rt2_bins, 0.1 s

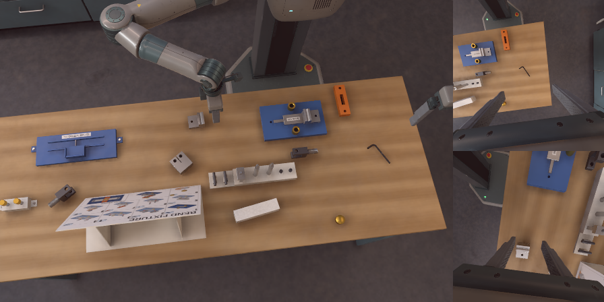R 422 -377 118, 0 1 -100, 100 3 0, 70. L 644 248 377, 0 0 -100, 0 100 0, 128. Base. Camera 1017 -410 1413, -32 4 -95, 12 99 0

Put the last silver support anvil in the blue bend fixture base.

0 127 117 116 129 128 129 116 128 128 128 128 128 128 0 128 128 128
